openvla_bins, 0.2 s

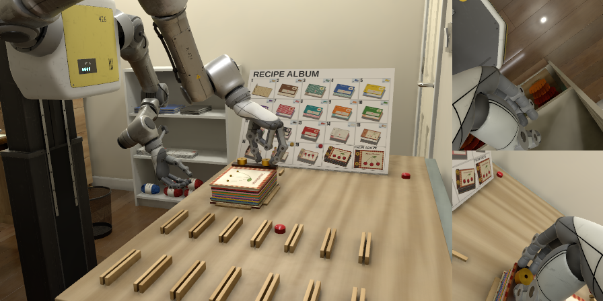R 99 18 1012, 3 97 24, 89 8 -45, 23, tips 15 31 134, 26 71 135, 6 70 135, -11 46 60. L -134 95 1433, 89 39 -25, 29 -89 -35, 14, tips 16 -36 134, 25 -66 136, 6 -66 135, -11 -67 131. Base. Camera 1198, -4 -97 -25

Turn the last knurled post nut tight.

128 129 128 124 48 107 62 129 129 128 128 128 128 128 128 128 128 128 128 128 128 128 128 128 128 35 128 128 128 128 128 128 128 128 128 128 128 128 128 128 128
